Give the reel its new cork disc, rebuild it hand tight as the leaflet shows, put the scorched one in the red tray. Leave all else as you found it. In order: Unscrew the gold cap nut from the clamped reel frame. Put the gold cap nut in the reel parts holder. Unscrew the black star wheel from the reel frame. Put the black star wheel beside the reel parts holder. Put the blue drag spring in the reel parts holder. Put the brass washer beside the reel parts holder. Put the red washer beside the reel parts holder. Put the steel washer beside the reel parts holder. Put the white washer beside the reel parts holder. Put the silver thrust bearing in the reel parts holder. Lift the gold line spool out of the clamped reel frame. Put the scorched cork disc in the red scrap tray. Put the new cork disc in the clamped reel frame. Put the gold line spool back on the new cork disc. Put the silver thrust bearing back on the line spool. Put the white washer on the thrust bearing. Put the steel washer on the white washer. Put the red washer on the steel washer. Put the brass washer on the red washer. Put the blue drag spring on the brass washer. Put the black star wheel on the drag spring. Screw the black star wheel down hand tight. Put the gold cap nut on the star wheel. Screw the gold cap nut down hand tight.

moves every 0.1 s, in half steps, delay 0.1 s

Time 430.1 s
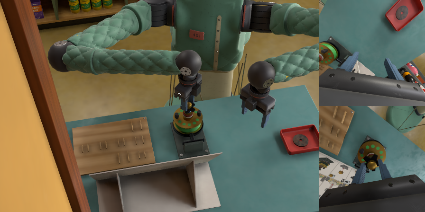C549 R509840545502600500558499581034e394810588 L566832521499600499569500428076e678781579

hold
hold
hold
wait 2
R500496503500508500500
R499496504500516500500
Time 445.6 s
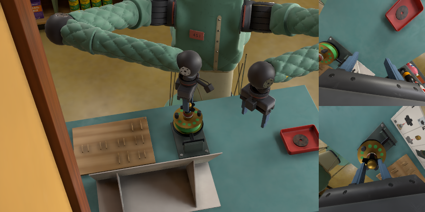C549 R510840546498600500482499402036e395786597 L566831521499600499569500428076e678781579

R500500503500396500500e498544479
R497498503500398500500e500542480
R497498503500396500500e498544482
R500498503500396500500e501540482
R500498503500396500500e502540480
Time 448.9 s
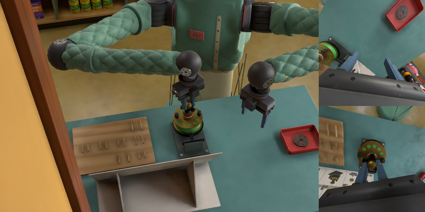C549 R509841545502600499591499541024e394806589 L566832521499600499569500428076e678781579

R499498504500596500500e500480506
R499498504500598500500e503478506
R499496504500598500500e503476506
R499496504500598500500e504478507
R499496504500598500500e506478506
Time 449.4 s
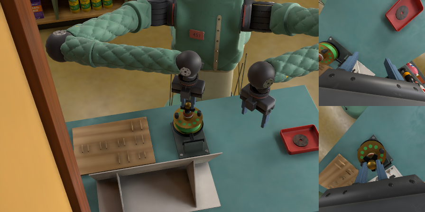C549 R509841546500600498583499444024e393798592 L567832521499600499569500428076e678781579

R499496504500596500500e506476506
R499496504500598500500e506474506
R499496504500598500500e507474504
R499496504500598500500e509474505
R497496503500598500500e509474508
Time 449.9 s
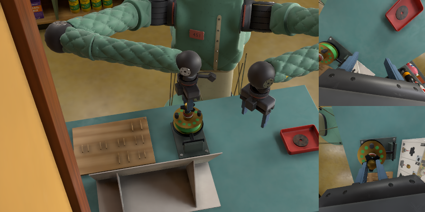C549 R510841546498600499513499401024e394790595 L567831521499600499569500428076e678781579

R497496503500596500500e510474507
R497496503500598500500e510472507
R499496504500598500500e510470507
R497498503500598500500e513470507
R497498503500598500500e513470507
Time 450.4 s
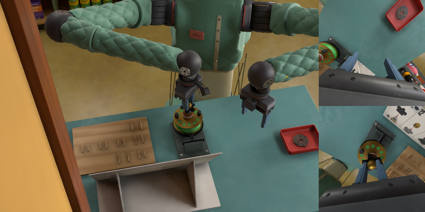C549 R511841546498600501422499437024e396780600 L566831521499600499569500428076e678781579

R497498503500598500500e514470508
R497498503500598500500e516468510
R497498503500598500500e516468510
R497498503500598500500e517468508
R497498503500598500500e519466510
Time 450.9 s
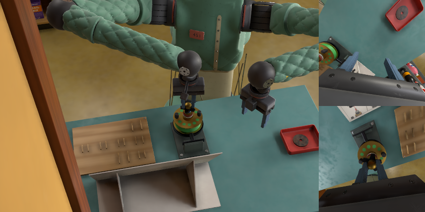C549 R511841545499600502402499517024e399769604 L567831521499600499569500428076e678781579

R497498503500596500500e521464509
R497498503500598500500e524462512
R497498503500596500500e524464512
R497498503500592500500e526466511
R497498503500586500500e527466509
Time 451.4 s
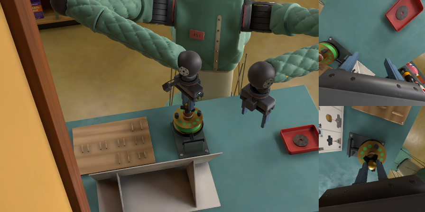C549 R510841545502600502453499588024e404758610 L567832521499600499569500428076e678781579

R497498503500572500500
R497498503500556500500
R497498503500536500500
R497496503500520500500
R497496503500510500500
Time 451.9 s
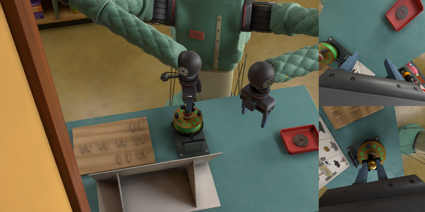C549 R510841545502600501498499600024e408751613 L567832521499600499569500428076e678781579

hold
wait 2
R497496503500498500515
R497496503500498500511
hold
hold
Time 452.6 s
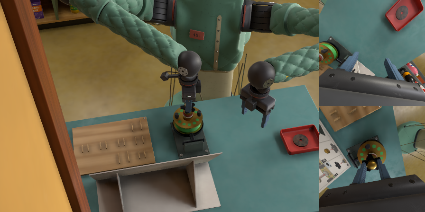C549 R509841545502600501499499600035e408751613 L566831521499600499569500428076e678781579

R500498503
R500498503500492500500
R499498501500482500500
R499498501500466500500
R497498503500448500500
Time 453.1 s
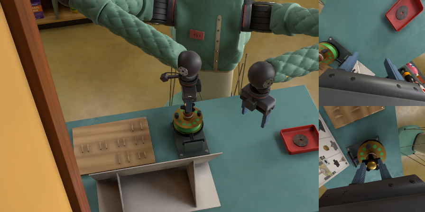C549 R510841545502600502479499598035e407753612 L567832521499600499569500428076e678781579

R497498503500428500500e485538475
R497498503500414500500
R500496503499402499500
R500498503500398500500
R499498501500400500500e487548471
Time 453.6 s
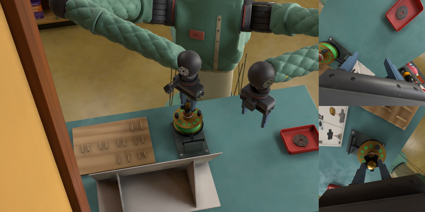C549 R510841545500600502417499555035e401765606 L566832521499600499569500428076e678781579

R499498501500398500500e487546473
R497498503500396500500e485550472
R499498504500396500500e488552472
R499498501499396499500e490550473
R499498501500396500500e491548475
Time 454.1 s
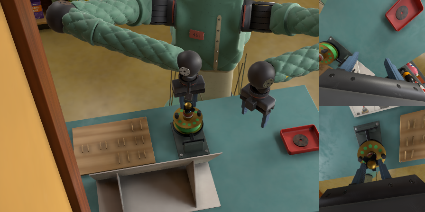C549 R511841546498600501408499460035e397776601 L567832521499600499569500428076e678781579

R497498503500398500500e494546477
R500498503500396500500e494548477
R500496503500396500500e495546476
R499498501500396500500e497544477
R497498503501398499500e497544480
